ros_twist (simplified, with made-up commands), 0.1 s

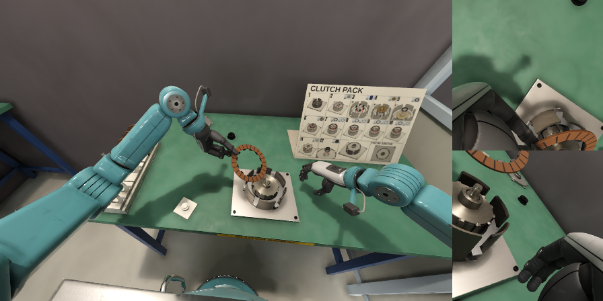R 445 -246 67, 10 6 -99, 85 52 11, 40, tips 15 19 124, 23 74 125, 7 74 125. L 466 17 175, -15 -92 -36, -13 -34 93, 0, tips 14 -42 124, 16 -55 125, 6 -45 63. Base. Camera 136 8 546, 67 7 -74, 10 -100 0

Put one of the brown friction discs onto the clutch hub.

right_twist: {linear: {x: 0.000, y: 0.000, z: 0.000}, angular: {x: 0.00, y: 0.00, z: 0.00}}
right_gripper: {position: 0.040}
right_thumb: {thumb_x: 0.000, thumb_y: 0.000, thumb_z: 0.000}
right_index: {index_x: 0.000, index_y: 0.000, index_z: 0.000}
right_middle: {middle_x: 0.000, middle_y: 0.000, middle_z: 0.000}
left_twist: {linear: {x: -0.077, y: -0.127, z: -0.046}, angular: {x: -0.38, y: 0.53, z: 0.34}}
left_gripper: {position: 0.000}
left_thumb: {thumb_x: 0.000, thumb_y: 0.000, thumb_z: 0.000}
left_index: {index_x: 0.000, index_y: 0.000, index_z: 0.000}
left_middle: {middle_x: 0.000, middle_y: 0.000, middle_z: 0.000}
cmd_vel: {linear: {x: 0.000, y: 0.000}, angular: {z: 0.00}}
